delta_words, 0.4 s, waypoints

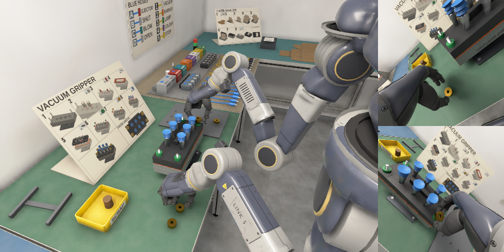R 34 474 725, 1 100 0, -99 1 14, 23, tips 15 25 124, 24 62 125, 6 64 125, -10 40 66, -21 39 59. L -27 566 433, 0 100 0, 92 0 -39, 37, tips 15 -21 125, 24 -73 126, 6 -73 126, -10 -40 66, -22 -39 59. Base. Camera 1411, 0 57 82, 100 0 0

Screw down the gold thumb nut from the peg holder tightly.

R right 1 near 1 cw 48 close 20t502521495i499492497m500490497r500500497l501500497 L near 1 open 1t500500500i500500500m500500500r500500499l500500500 B500500500
